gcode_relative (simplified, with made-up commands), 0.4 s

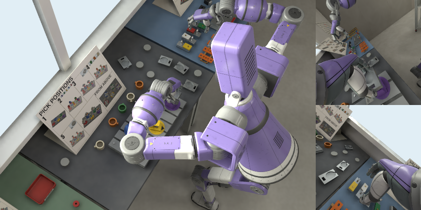R 442 -389 183, 0 1 -100, 98 18 1, 63, tips 15 7 125, 23 86 125, 6 86 125, -10 40 66. L 373 -30 111, 0 0 -100, 1 100 0, 60, tips 15 -10 125, 24 -84 126, 7 -84 125, -10 -43 56. Base. Camera 32 742 1623, 22 -40 -89, -85 -52 2

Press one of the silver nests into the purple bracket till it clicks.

T1 G91 G1 X0.0 Y0.0 Z0.0 A0.0 B0.0 C0.0 S63.4
T2 G91 G1 X1.0 Y0.0 Z-9.4 A0.0 B0.0 C0.0 S44.9
